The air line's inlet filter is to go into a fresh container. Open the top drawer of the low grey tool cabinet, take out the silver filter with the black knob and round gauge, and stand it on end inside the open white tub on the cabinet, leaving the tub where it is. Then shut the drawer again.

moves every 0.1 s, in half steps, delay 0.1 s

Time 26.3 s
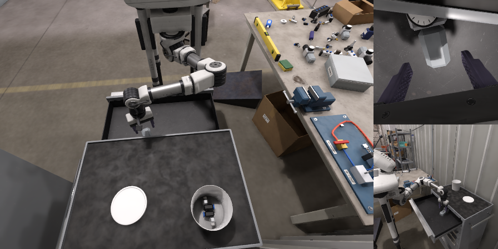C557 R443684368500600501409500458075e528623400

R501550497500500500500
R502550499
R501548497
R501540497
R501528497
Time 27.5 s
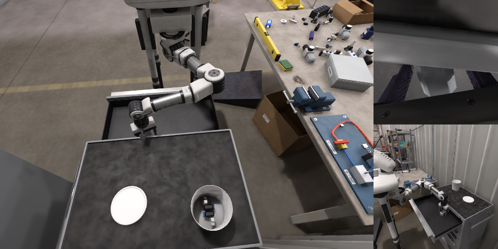C557 R443700367500600501409501458075e527631398

R500500500500500500460
R500500500500500500460
R500500500500500500460
R500500500500500500490
R500500500500500500490
R500500500500500500490
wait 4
R500498504
R498496510
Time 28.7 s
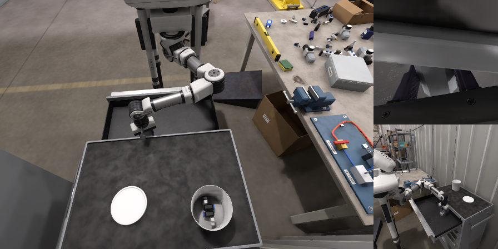C557 R443700367500600501409501458046e527631398

R497494521
R496494530
R495496537
R493498543
R493498547
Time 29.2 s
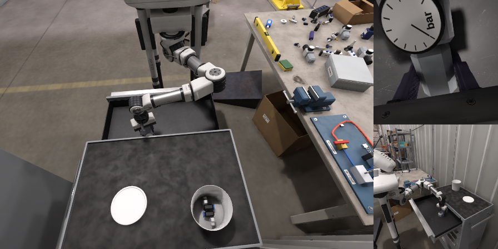C557 R442700374500600501409500458046e528631399

R495494551
R495494551
R494496549
R495498542
R495496533
